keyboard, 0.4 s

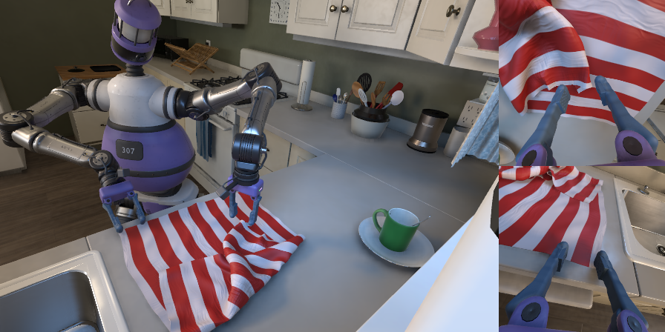R -297 538 597, 56 47 -68, -78 0 -63, 45. L 17 501 609, 0 100 0, -89 0 46, 44. Camera 1471, 3 49 87, 100 -7 0

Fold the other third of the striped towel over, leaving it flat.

L> a1 f29 s1 i1 e3
